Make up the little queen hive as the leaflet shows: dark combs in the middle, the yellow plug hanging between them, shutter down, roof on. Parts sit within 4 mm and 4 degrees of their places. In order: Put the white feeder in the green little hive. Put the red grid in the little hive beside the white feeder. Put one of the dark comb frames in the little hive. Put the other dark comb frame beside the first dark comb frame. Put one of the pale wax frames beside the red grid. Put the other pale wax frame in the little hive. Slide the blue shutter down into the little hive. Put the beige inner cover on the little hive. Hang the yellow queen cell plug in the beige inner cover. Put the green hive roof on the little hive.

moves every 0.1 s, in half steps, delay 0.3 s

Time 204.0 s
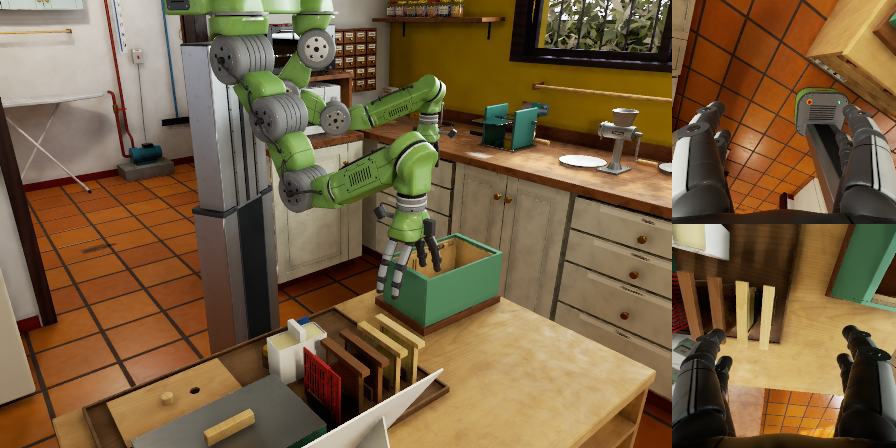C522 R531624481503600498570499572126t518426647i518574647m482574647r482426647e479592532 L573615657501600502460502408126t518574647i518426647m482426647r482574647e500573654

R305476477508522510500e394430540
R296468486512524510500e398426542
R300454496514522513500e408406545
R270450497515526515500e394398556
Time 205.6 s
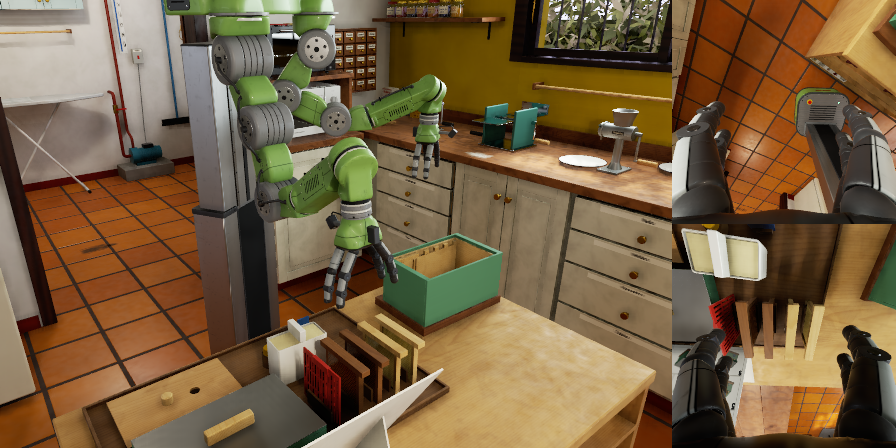C522 R512624476507599491575501566126t518426647i518574647m482574647r482426647e468598536 L573615657501600502460502408126t518574647i518426647m482426647r482574647e500573654

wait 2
R225418520t500504500i500496500m500496500r500504500
R219418521521534515500t500510500i500490500m500490500r500510500
R213420523t500512500i500489500m500489500r500511500
R205424525523536517500t500510500i500489500m500489500r500511500
R195428528t500507500i500489500m500489500r500511500
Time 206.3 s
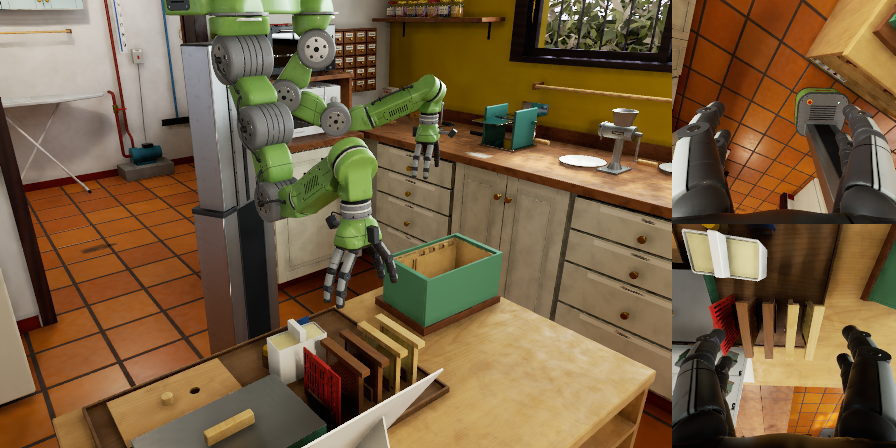C522 R512624476507599491575501566126t518429647i518571647m482571647r482429647e468598536 L573615657501600502460502408126t518574647i518426647m482426647r482574647e500573654

R212434535527534519500t500505500i500489500m500489500r500511500
R234436538531532521500t500505500i500489500m500489500r500511500
R224442540533534523500t500506500i500489500m500489500r500511500
R214444543t500507500i500489500m500489500r500511500
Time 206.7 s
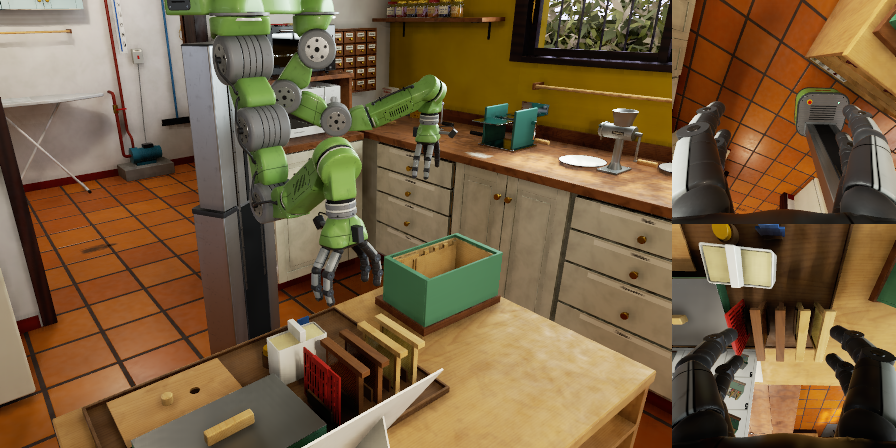C522 R504624475508599488578501563098t518442647i518556647m482556647r482444647e463600539 L573615657501600502460502408126t518574647i518426647m482426647r482574647e500573654

R228448548537534523500t500508500i500489500m500489500r500511500
R248450548t500509500i500489500m500489500r500511500
R266456551545528524500t500509500i500488500m500488500r500512500
R290460552547526526500t500509500i500495500m500495500r500505500
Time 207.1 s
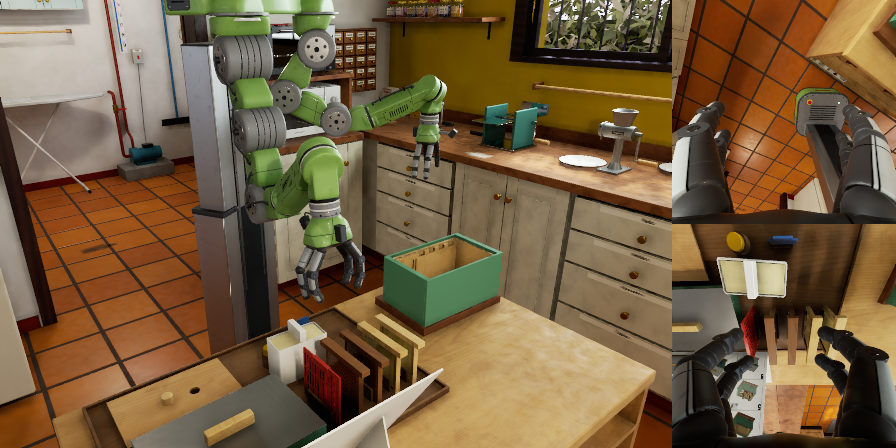C522 R496623475509599486580502560077t518450647i518543647m482543647r482457647e458602543 L573615657501600502460502408126t518574647i518426647m482426647r482574647e500573654

R280464554549528526500t500510500i500494500m500494500r500506500
R320466551t500512500
R417466531557512518500t500507498i500487497m500487497r500513497
R466472511561506516500t500502500i500498500m500498500r500502500
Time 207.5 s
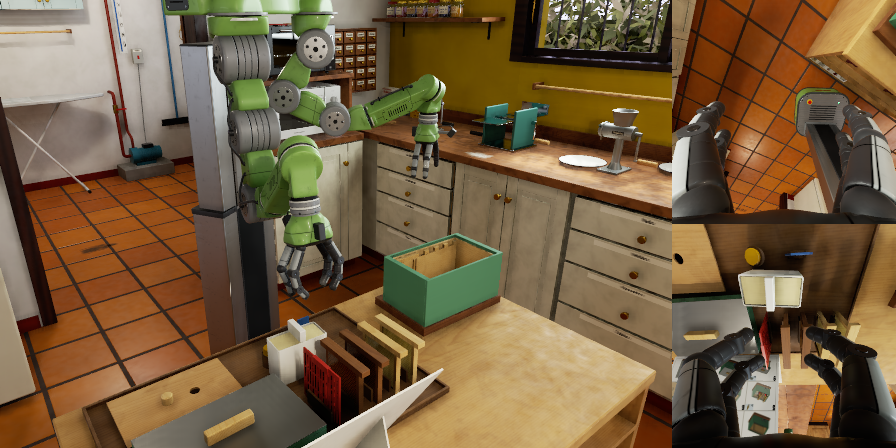C522 R476624478505598481585505553054t518462647i518532647m482532647r482468647e449604555 L574615656501600502460502408126t518574647i518426647m482426647r482574647e500573654

R470474509t500504499i500497499m500497499r500503499
R470476507561506514500t500502501i500504501m500504501r500496501
R468476509
R466474511560506512500
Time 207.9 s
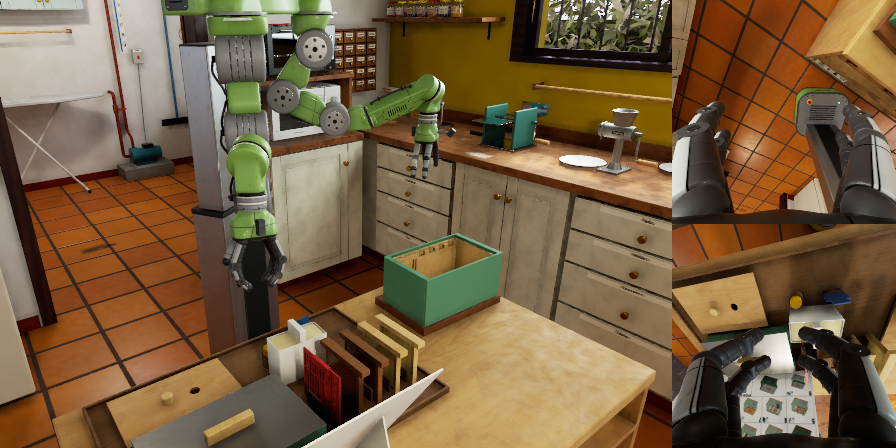C522 R458624484501598480588509546039t518470646i518524646m482524646r482476646e448605561 L573615657501600502460502408126t518574647i518426647m482426647r482574647e500573654

R457476514560508510500i500502500m500502500
R463472513560508508500r500499500
R468472511
R472474509558506506500
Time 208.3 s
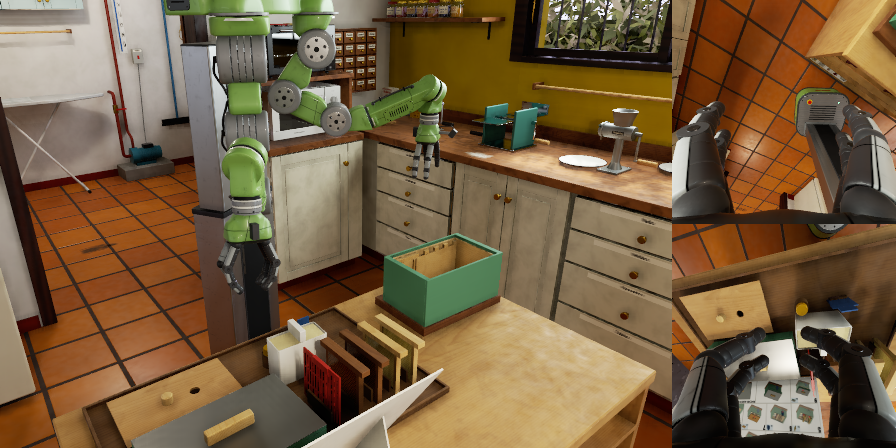C522 R451627486497599483589510544039t518472647i518527647m482527647r482473647e447605562 L573615657501600502460502408126t518574647i518426647m482426647r482574647e500573654

R478472507558506504500
R472474507
R480470505
hold
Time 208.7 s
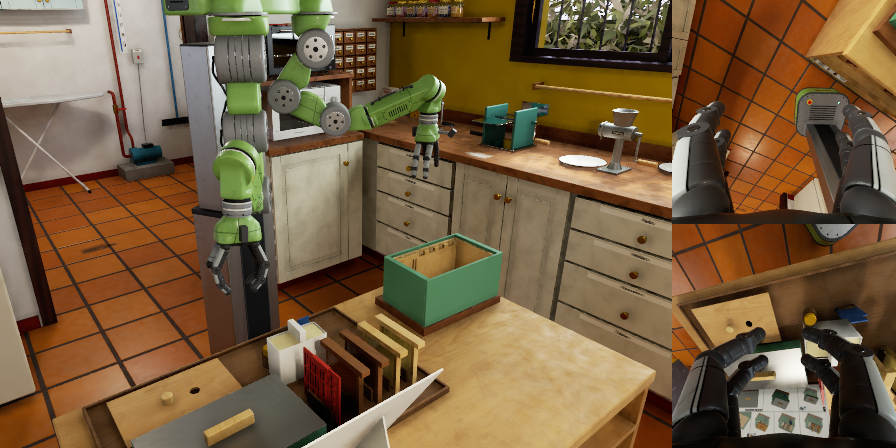C522 R448627487495599484590511543040t518472647i518528647m482528647r482472647e447605563 L573615657501600502460502408126t518574647i518426647m482426647r482574647e501573654

R492466502
R492466502
hold
hold
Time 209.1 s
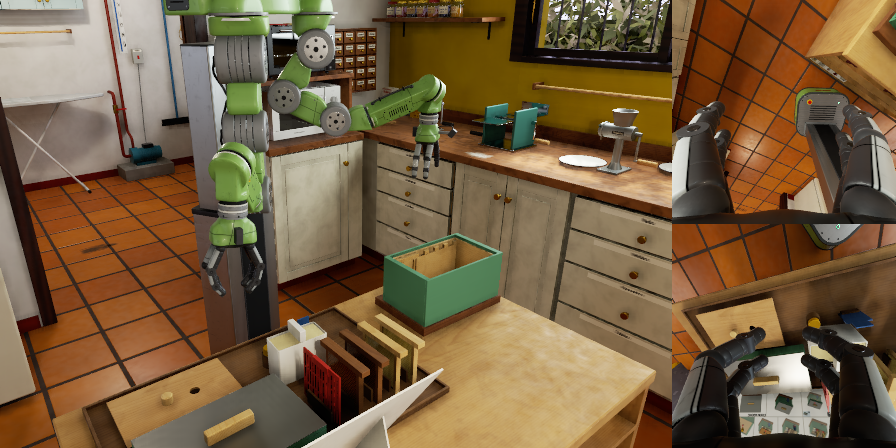C522 R445628488494599486590511542040t518472647i518528647m482528647r482472647e447605564 L573615657501600502460502408126t518574647i518426647m482426647r482574647e501573654

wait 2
R498470500e502334442
R506474498554502500500e504340442
R520480495552500500500e504348440
R536488491552498500500e506356436
R552494488548496500500e509370434
R558494490542496500500e510384440
R556494492538494499500e512388450
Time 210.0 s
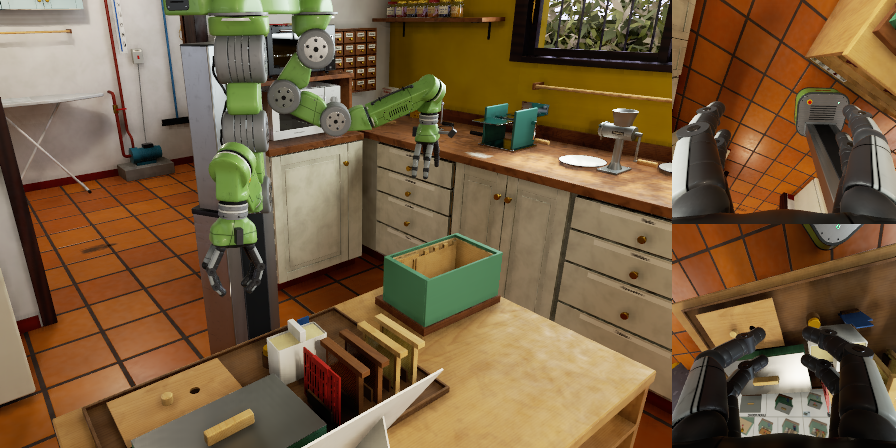C522 R446629487495599487590510542040t518472647i518528647m482528647r482472647e447605562 L573615657501600502460502408126t518574647i518426647m482426647r482574647e501573654

R554498494532494501500e512390458
R552500494528494501500e511390466
R550504494522494501500e511388476
R550506492518494501500e509386484
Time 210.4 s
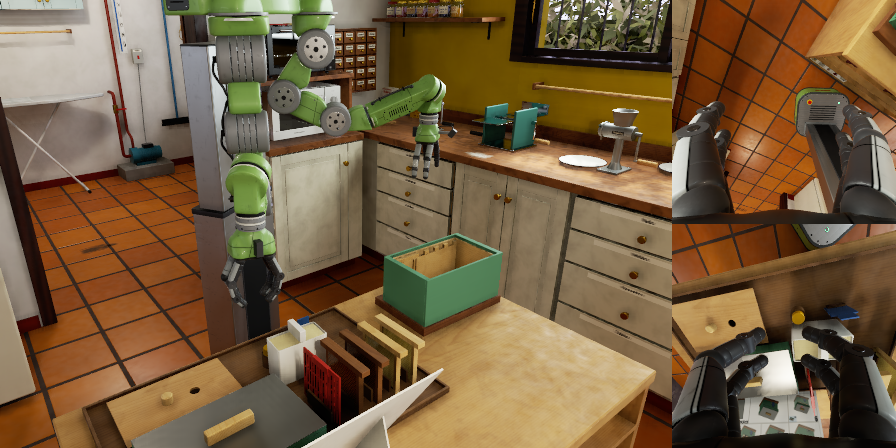C522 R458634484498600493588505547040t518472647i518528647m482528647r482472647e449604556 L573615657501600502460502408126t518574647i518426647m482426647r482574647e501573654

R550510490512494500500e508382492
R546510490508494500500e506378500
R540510492502494498500e502378510
R528510495e495374520
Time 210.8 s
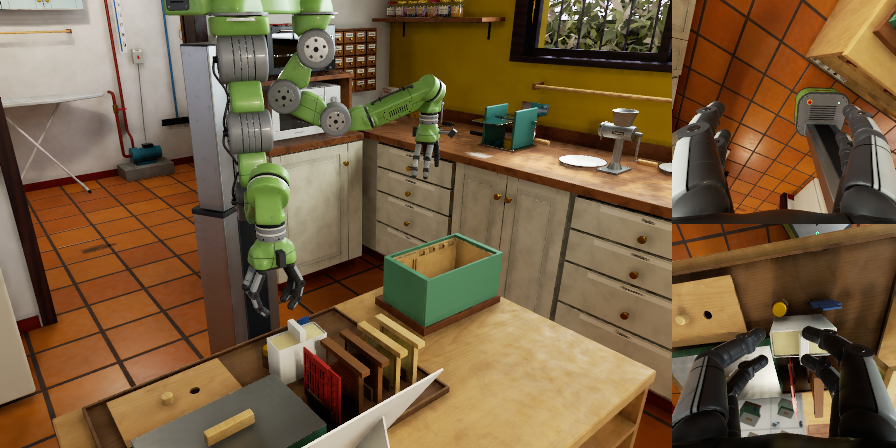C522 R470637481499600499586502551040t518472647i518528647m482528647r482472647e451604550 L573615657501600502460502408126t518574647i518426647m482426647r482574647e501573654

R520506497498498498500e493384522
R510502498e493384524
Re491384524
Re489386526
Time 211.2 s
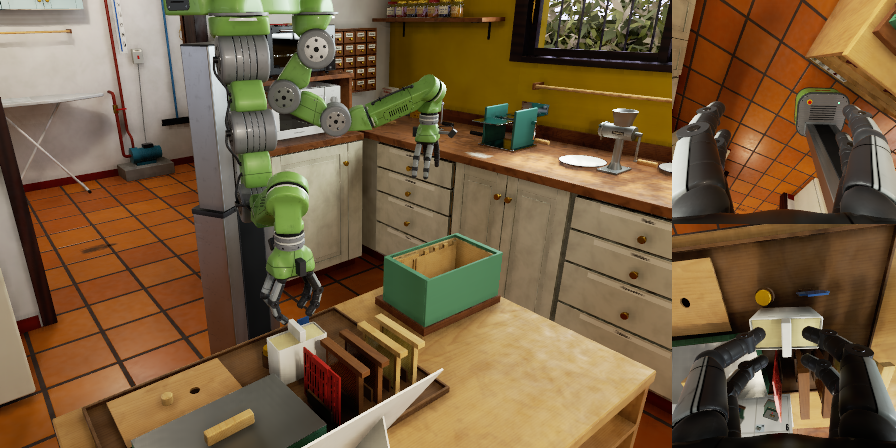C522 R477640480499600501584500554040t518472647i518528647m482528647r482472647e453603548 L573615657501600502460502408126t518574647i518426647m482426647r482574647e500573654

Re489386526
Re489386526
Re489386526
Re489384526
Re489384526
Re489384526
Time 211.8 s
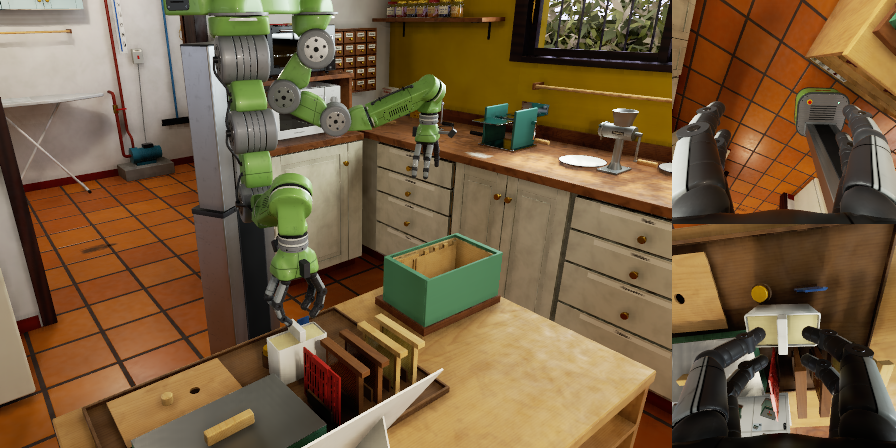C522 R478640479499600500584500554040t518472647i518528647m482528647r482472647e453603547 L573615657501600502460502408126t518574647i518426647m482426647r482574647e500573654

R498498502e489384526
Re489384528
R498498502e489384526
Re489384526
Re489384526
Re489384526
Re489384526
Re489384526
Re489384526
R498492502 L498494502
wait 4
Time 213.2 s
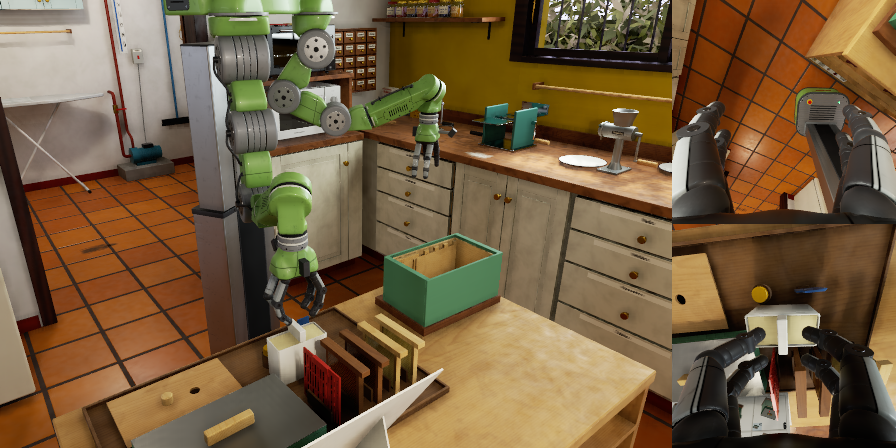C522 R478639479499600500584500554040t518472647i518528647m482528647r482472647e453603547 L573614657501600502460502408126t518574647i518426647m482426647r482574647e500573654

hold
hold
hold
Re500492502
Re498484506
Re498476508
Re496468510
Re496456512
Re493446516
Re493434518
Re491420520
Re491406524
Re489390526
Re489394526
Re491406524
Re491418522
Re491426520
Re493432518
Re493434518
Re493434518
Re493434518
Re493434518
Re493434518
Re493434518
Re493434518
Re493434518
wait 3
R500502500
R500504500
R500508502
R500510502
R500510500
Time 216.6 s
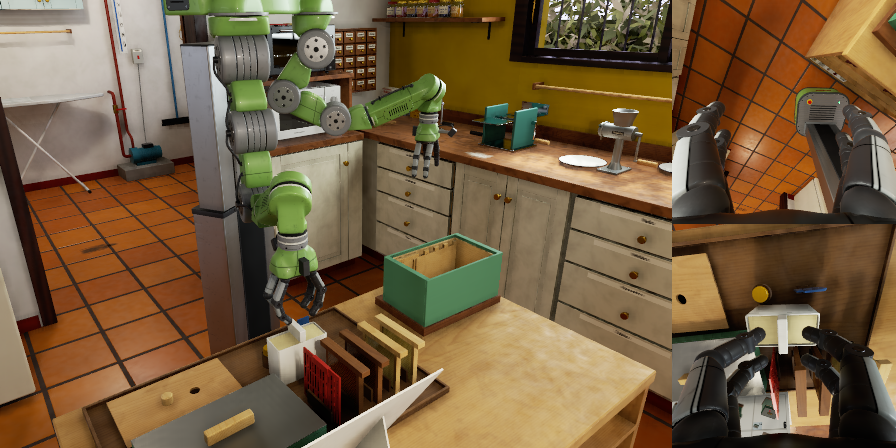C522 R478640479499600500584500554040t518472647i518528647m482528647r482472647e454603547 L573614657501600502460502408126t518574647i518426647m482426647r482574647e500573654

R498512500502500498500
R498512502
R498510502
R500506502
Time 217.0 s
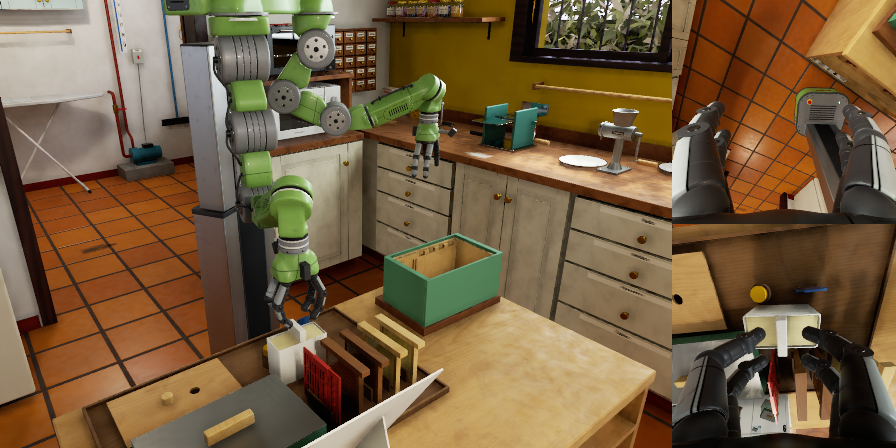C522 R478642479499600500584500554040t518472647i518528647m482528647r482472647e453603548 L573614657501600502460502408126t518574647i518426647m482426647r482574647e500573654

Re500488504
Re498480504
R498494502e498470506
R498490502e498462508
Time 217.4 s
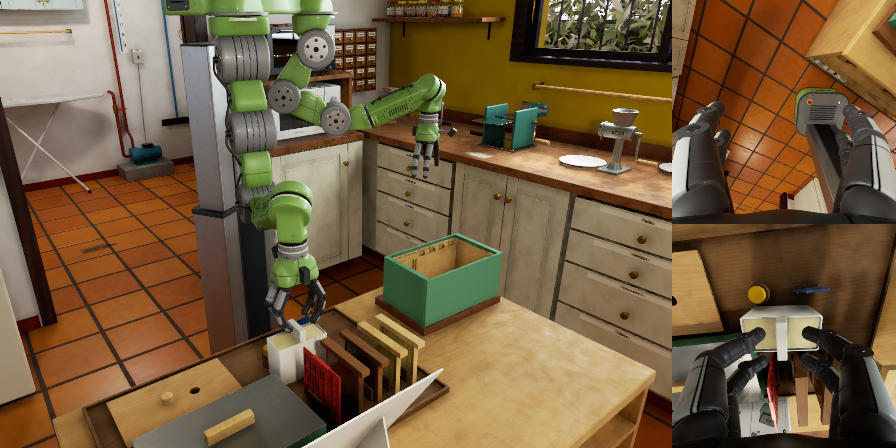C522 R478644479500600501584499554040t518472647i518528647m482528647r482472647e453603548 L573614657501600502460502408126t518574647i518426647m482426647r482574647e500573654

R496488500e496450510
R496486500498500500500e495440514
R496486502e493432516
R498488502e493424518
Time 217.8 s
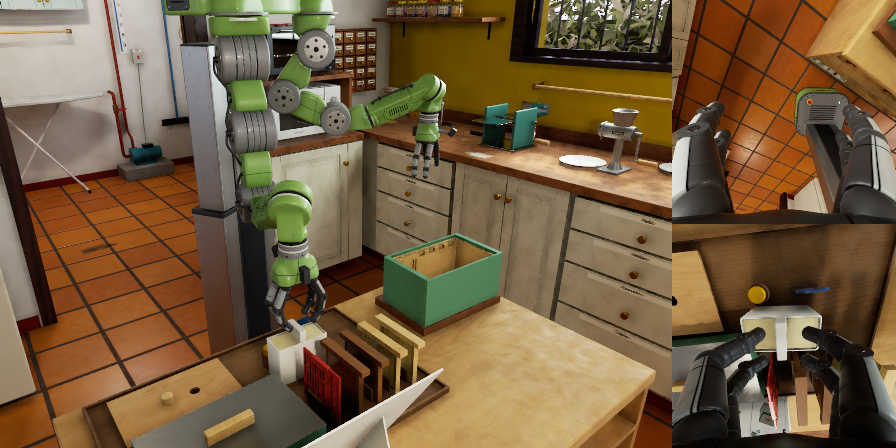C522 R478643479500600501584499554040t518472647i518528647m482528647r482472647e453603548 L573614657501600502460502408126t518574647i518426647m482426647r482574647e500573654

R498490502500500502500e493418518
R498492500e493416518
Re491414520
Re491414520
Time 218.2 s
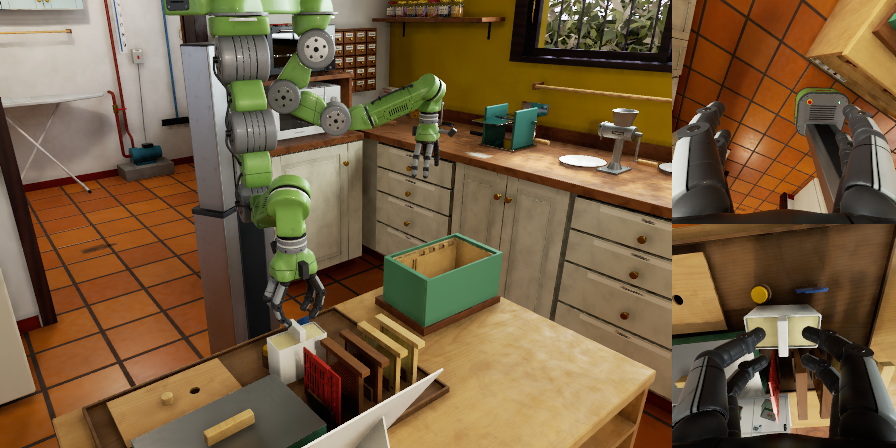C522 R478641479500600500584500554040t518472647i518528647m482528647r482472647e453603548 L573614657501600502460502408126t518574647i518426647m482426647r482574647e500573654

R498498502e491416522
Re491416522
Re491416522
R498494502
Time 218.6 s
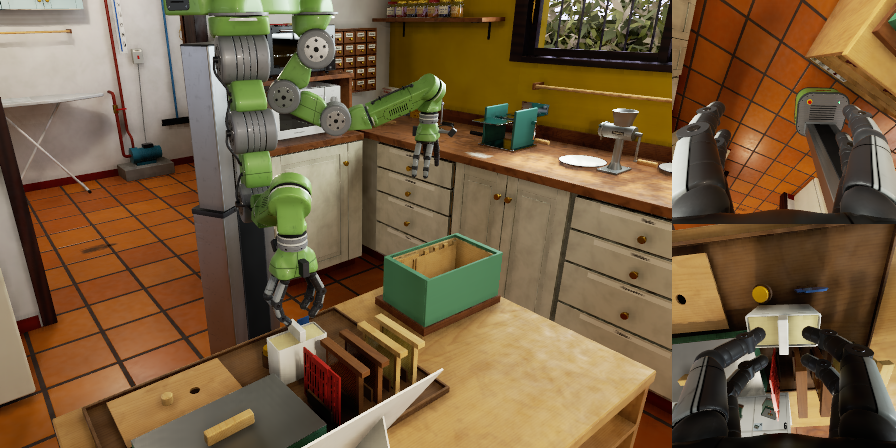C522 R478640479499600500584501554040t518472647i518528647m482528647r482472647e453603548 L573614657501600502460502408126t518574647i518426647m482426647r482574647e500573654

hold
R500500500t500506500i500495500m500495500r500505500
R498508500
R498516500i500495500m500495500r500505500
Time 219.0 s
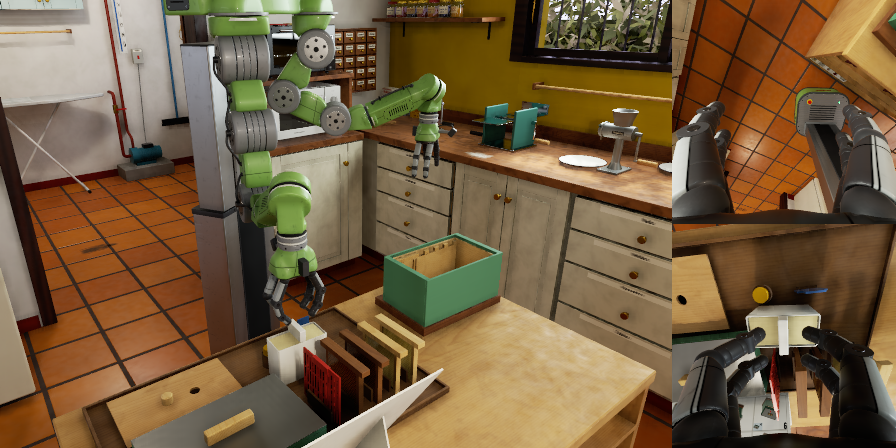C522 R478639479499600500584501554040t518472647i518528647m482528647r482472647e453603547 L573614657501600502460502408126t518574647i518426647m482426647r482574647e500573654

R498522500t500504499i500495499m500495499r500505499
R500528500t500500499i500498500m500498500r500501500
R498528502t500499500
R498524502
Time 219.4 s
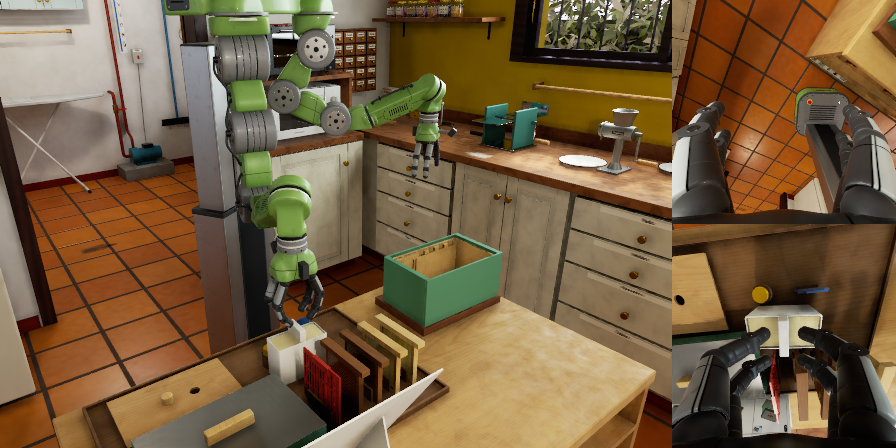C522 R478642479499600500584500554028t518479647i518522646m482522646r482478646e453603548 L573614657501600502460502408126t518574647i518426647m482426647r482574647e500573654

R498518500
R498510500
R498504500
hold
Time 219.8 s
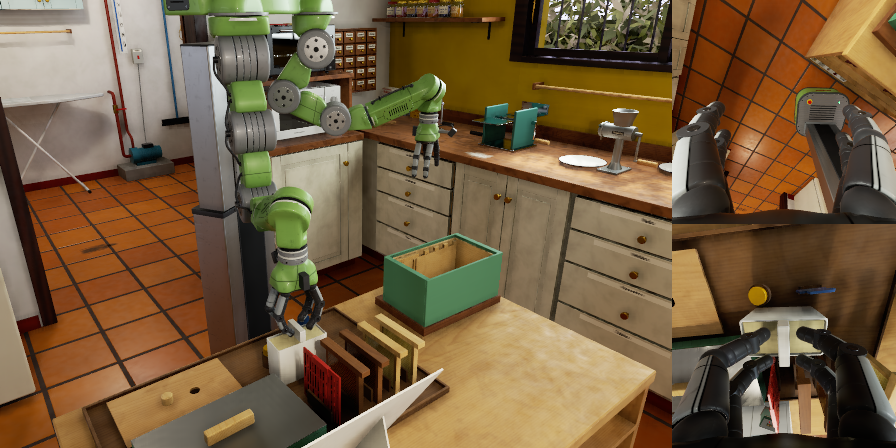C522 R478648479499600500584500554028t518478647i518522646m482522646r482478647e453604549 L573614657501600502460502408126t518574647i518426647m482426647r482574647e500573654

hold
hold
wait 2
R500502502
hold
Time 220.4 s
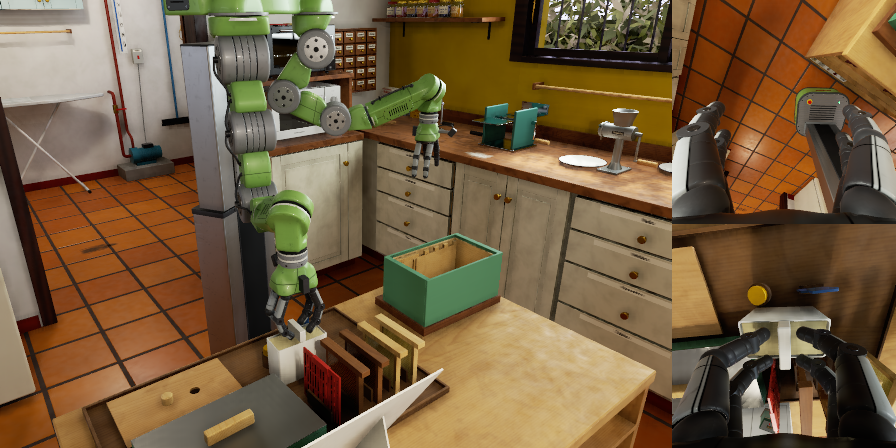C522 R478648479499600500584500554028t518478647i518522646m482522646r482478647e453604549 L573614657501600502460502408126t518574647i518426647m482426647r482574647e500573654

R498502504
R498500502
hold
Rt500501500i500499500m500499500r500501500
Rt500505500i500495500m500495500r500505500
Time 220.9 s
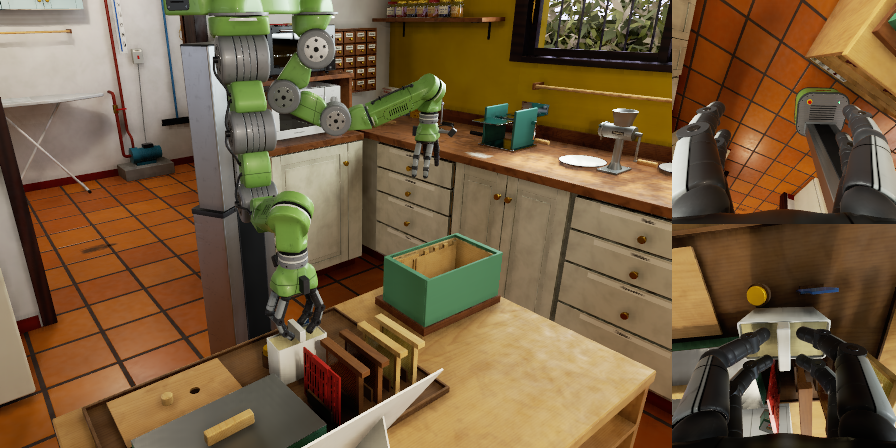C522 R478649479499600500584500554028t518478647i518522646m482522646r482478647e452604550 L573614657501600502460502408126t518574647i518426647m482426647r482574647e500573654

Rt500505500
Rt500505500i500495500m500495500r500505500
Rt500505500i500495500m500495500r500505500
Rt500505500i500495500m500495500r500505500
Rt500505500i500495500m500495500r500505500
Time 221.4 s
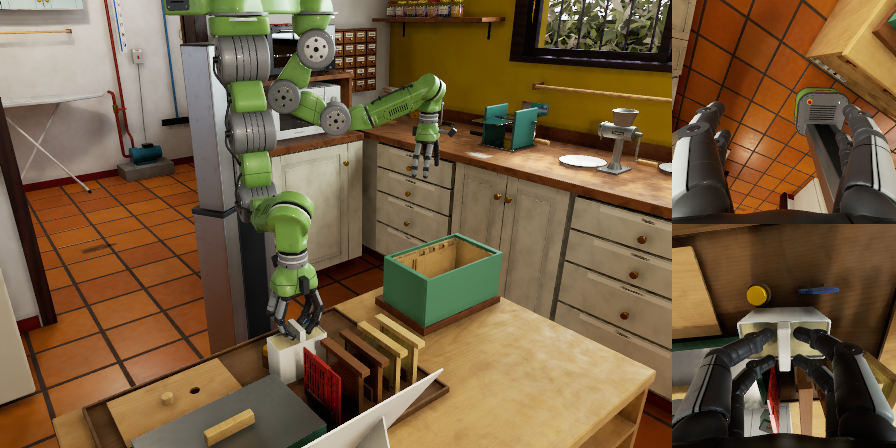C522 R478649479499600500584500554017t518484647i518516646m482516646r482483647e453604549 L573614657501600502460502408126t518574647i518426647m482426647r482574647e500573654

Rt500501500i500499500m500499500r500505500
Rt500506497i500491496m500491496r500509496
Rt500516492i500478489m500478489r500521489
Rt500523487i500467481m500467481r500532481
Rt500524487i500466480m500466480r500533480
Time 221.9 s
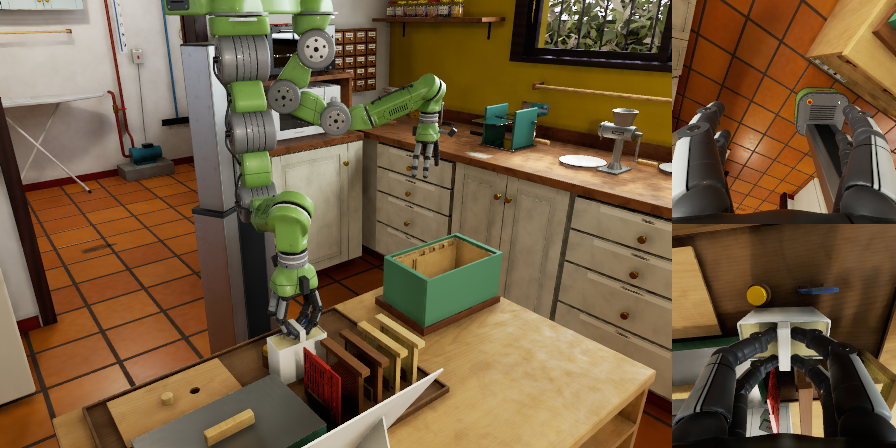C522 R478649479499600500584500554011t518487647i518514647m482514647r482487647e453604549 L573614657501600502460502408126t518574647i518426647m482426647r482574647e500573654

hold
Rr500532481
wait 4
R498496502
hold
hold
R500488502
R500480502
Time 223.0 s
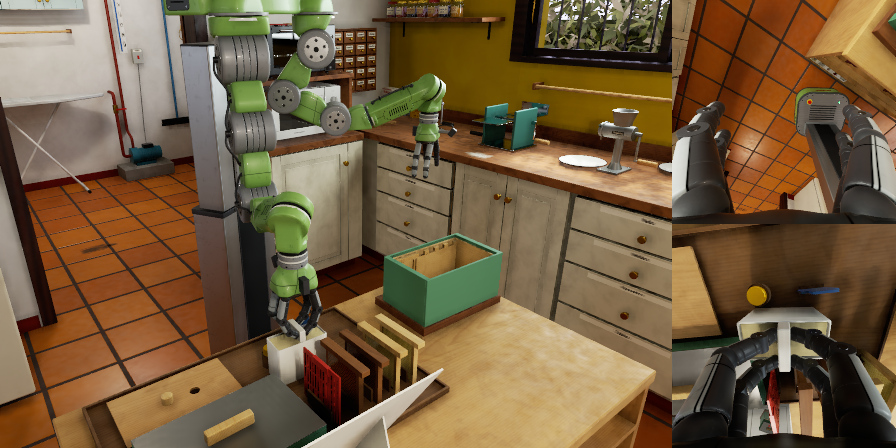C522 R478649479499600500584500554008t518489646i518512646m482512646r482489646e452604550 L573614657501600502460502408126t518574647i518426647m482426647r482574647e500573654

R500472500
R498466500
R498460500
R498460502
R500468502
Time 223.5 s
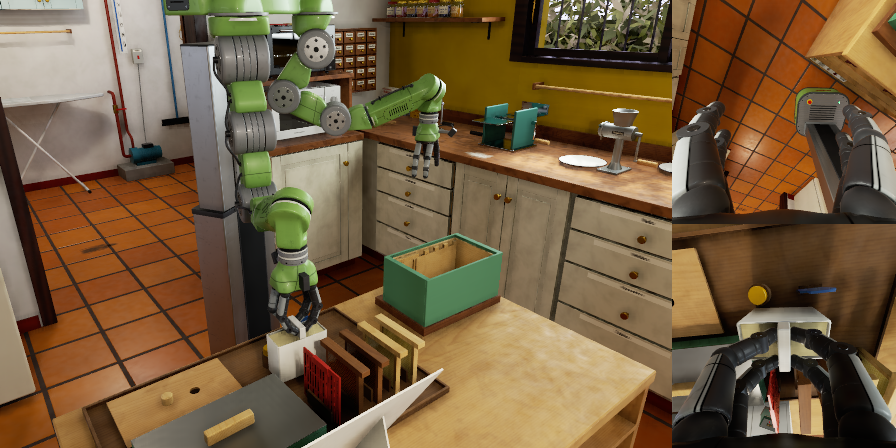C522 R478645479499600500584500554008t518489646i518512646m482512646r482489646e453604548 L573614657501600502460502408126t518574647i518426647m482426647r482574647e500573654

R500476502
R498486502
hold
hold
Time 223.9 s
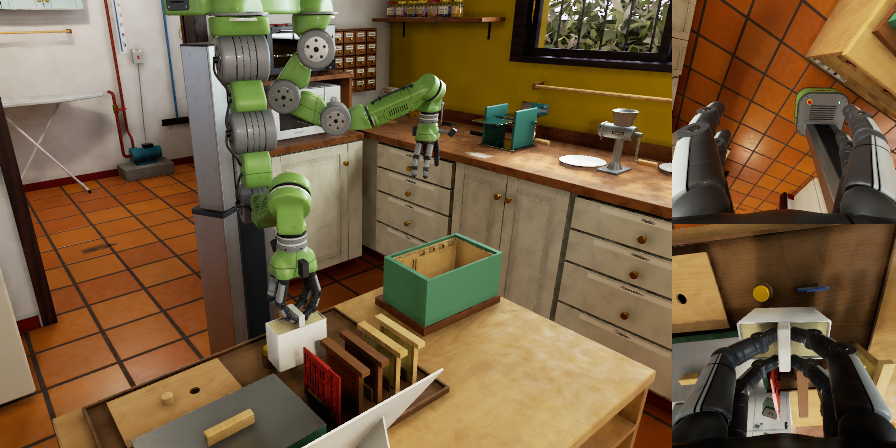C522 R478639479499600500584501554008t518489646i518512646m482512646r482489646e454603547 L573614657501600502460502408126t518574647i518426647m482426647r482574647e500573654

hold
hold
hold
hold
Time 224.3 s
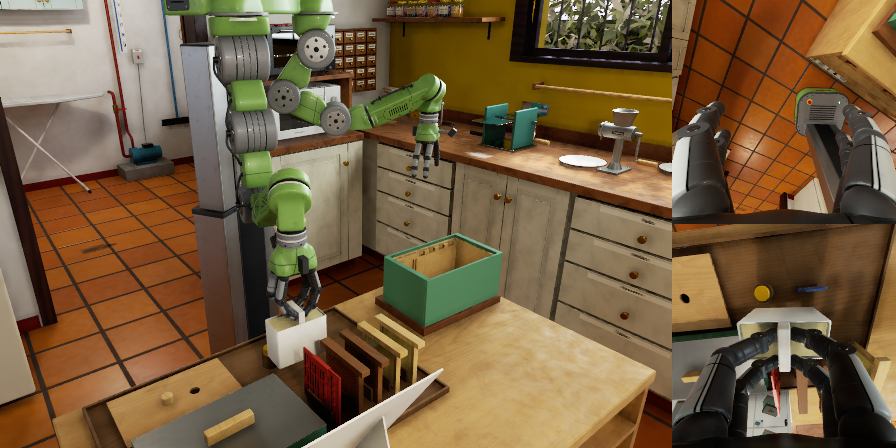C522 R478638479499600500584500554008t518489646i518512646m482512646r482489646e454603547 L573614657501600502460502408126t518574647i518426647m482426647r482574647e500573654

R500500502
hold
hold
R498496502
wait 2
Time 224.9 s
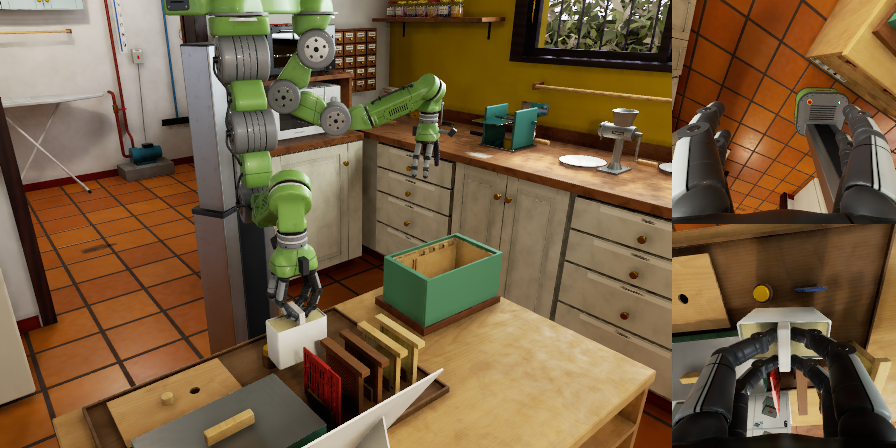C522 R478638479499600500584500554008t518489646i518512646m482512646r482489646e454603547 L573614657501600502460502408126t518574647i518426647m482426647r482574647e500573654

R504498506
R512498512
R523500519
R531500525
R539500532
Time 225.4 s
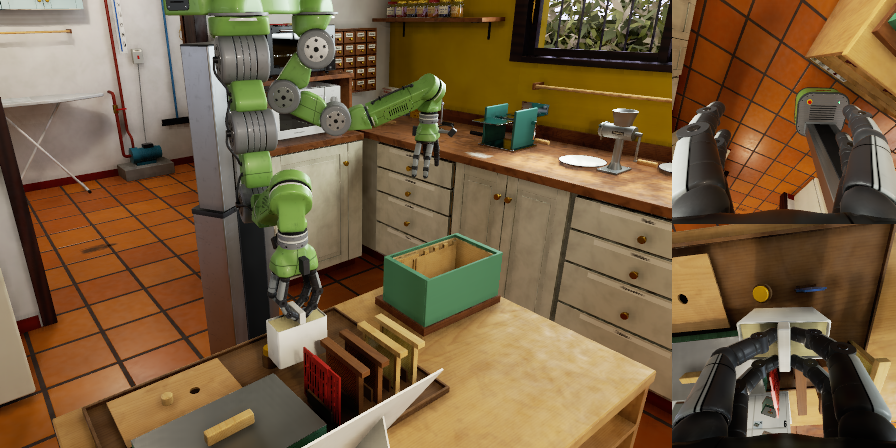C522 R479639480499600500584500554008t518489646i518512646m482512646r482489646e454603547 L573614657501600502460502408126t518574647i518426647m482426647r482574647e500573654

R545500536
R547500538
R547500538
R547500538
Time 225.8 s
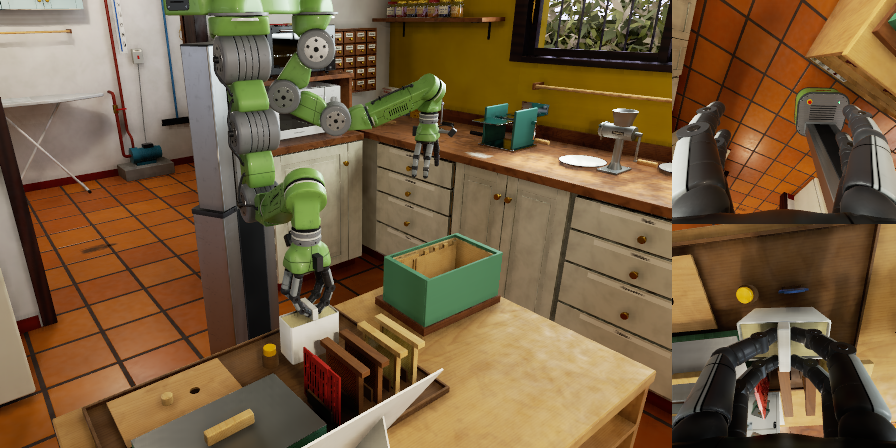C522 R487639485499600500584501554008t518489646i518512646m482512646r482489646e455603550 L573614657501600502460502408126t518574647i518426647m482426647r482574647e500573654

R545502538
R545502538
R547500540
R547500540
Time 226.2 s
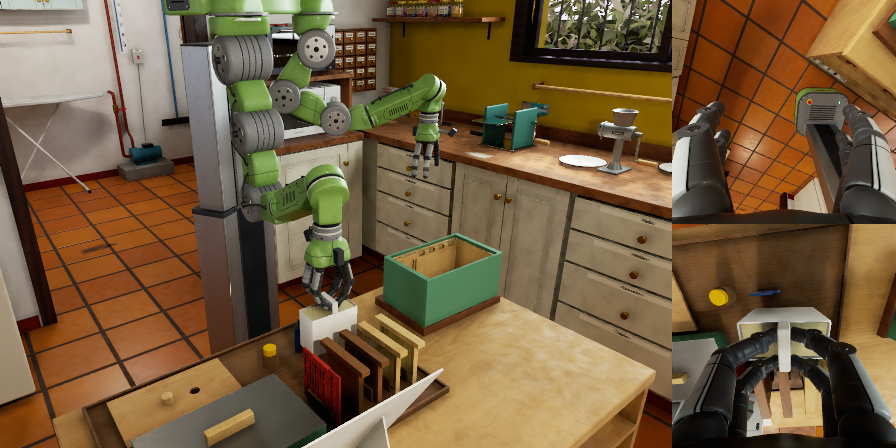C522 R497640493499600500584501554008t518489646i518512646m482512646r482489646e456603551 L573614657501600502460502408126t518574647i518426647m482426647r482574647e500573654

R543500540
R537500537
R531500537500498498500
R514500541500492498500
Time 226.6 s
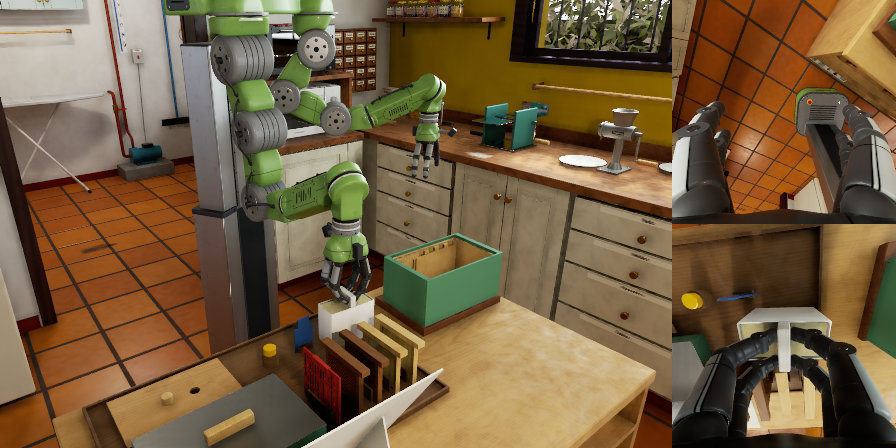C522 R506641500499600500584501554008t518489646i518512646m482512646r482489646e457603553 L573614657501600502460502408126t518574647i518426647m482426647r482574647e500573654

R498500542500488498500
R482498543500482500500
R470496545500480500500
R462496547502478500500
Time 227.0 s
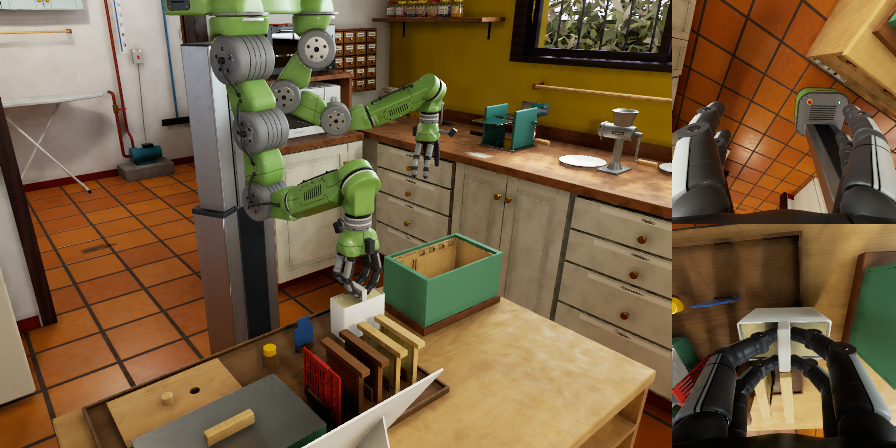C522 R511641508500600500582501558008t518489646i518512646m482512646r482489646e456604556 L573614657501600502460502408126t518574647i518426647m482426647r482574647e500573654

R458498546502478500500
R456500544500478500500
R456500544500478500500
R456500544500478500500
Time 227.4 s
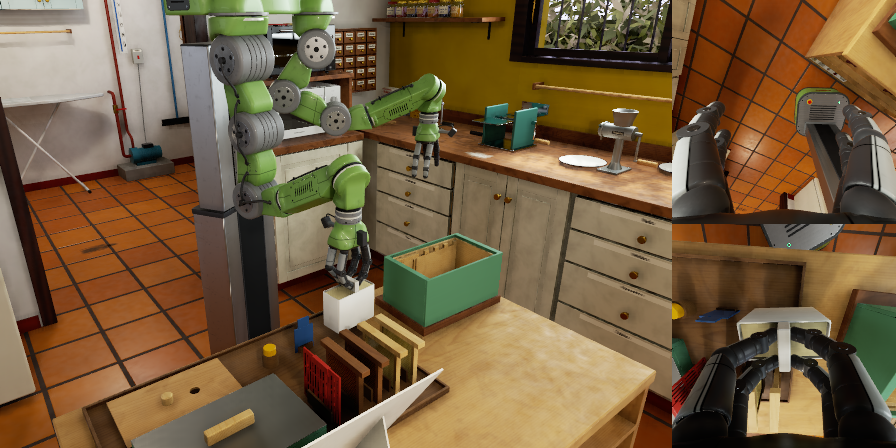C522 R504641517500600500572500569008t518489646i518512646m482512646r482489646e448605562 L573614657501600502460502408126t518574647i518426647m482426647r482574647e500573654

R456502546502478500500
R456502546502480500500
R456500546500480500500
R456500544500478500500
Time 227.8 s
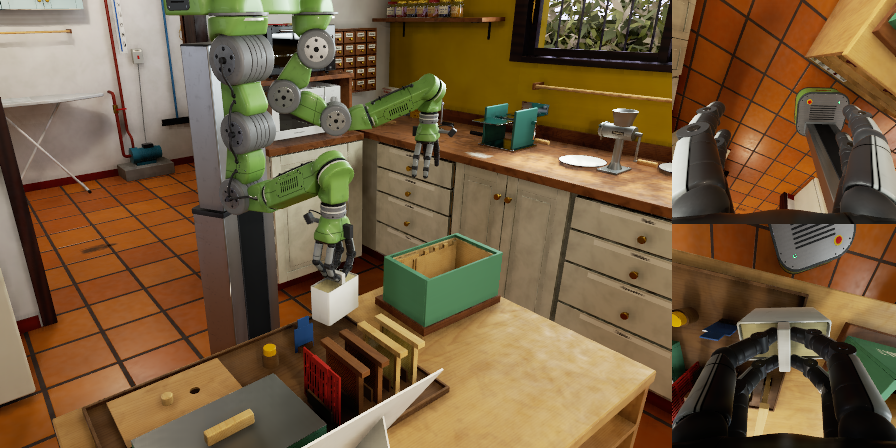C522 R496641526500600499560501580008t518489646i518512646m482512646r482489646e438604569 L573614657501600502460502408126t518574647i518426647m482426647r482574647e500573654

R456502544500478500500
R458500544502478500500
R458500546502478500500
R458500546500478500500
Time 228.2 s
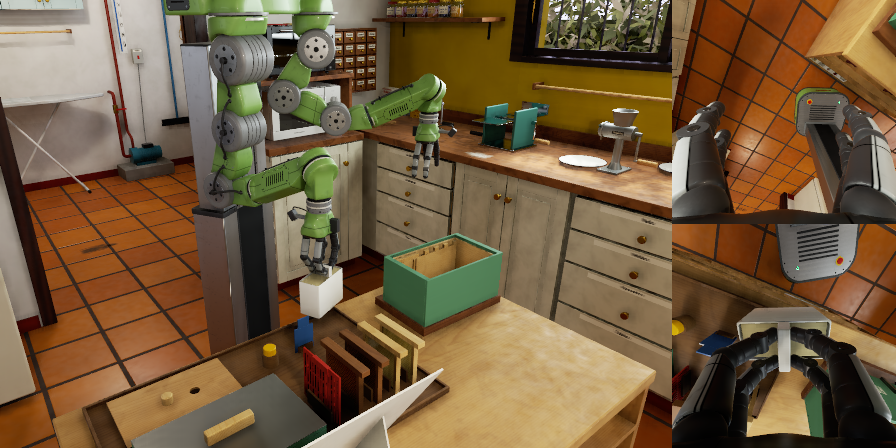C522 R488642535500600499548501588008t518489646i518512646m482512646r482489646e426601576 L573614657501600502460502408126t518574647i518426647m482426647r482574647e501573654

R460500545500480500500
R465500539500482500500t500522489r500533480
R469498531500484500500e450468502
R475498523500488500500e460472498
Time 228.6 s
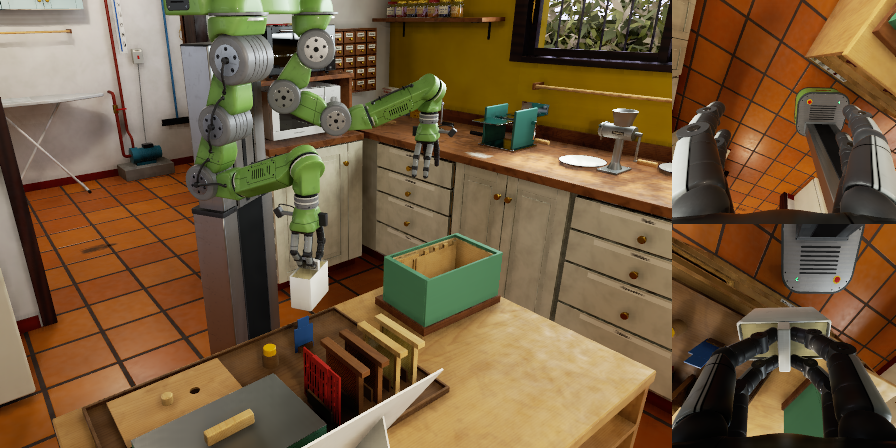C522 R479642545500600499532501595008t518489646i518512646m482512646r482489646e414597579 L573614657501600502460502408126t518574647i518426647m482426647r482574647e501573654

R481496517500492500500e472478497
R492498512
R496498504502498500500
hold
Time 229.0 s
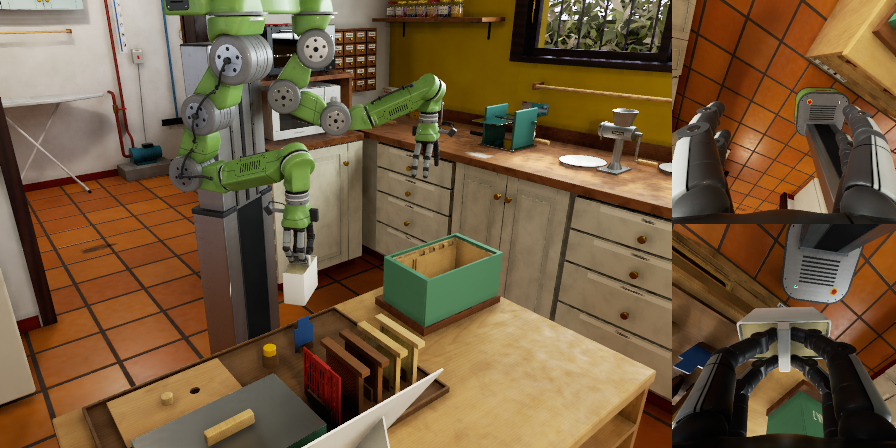C522 R475642550500600499525501597008t518489646i518512646m482512646r482489646e405592579 L573614657501600502460502408126t518574647i518426647m482426647r482574647e501573654

hold
hold
hold
hold
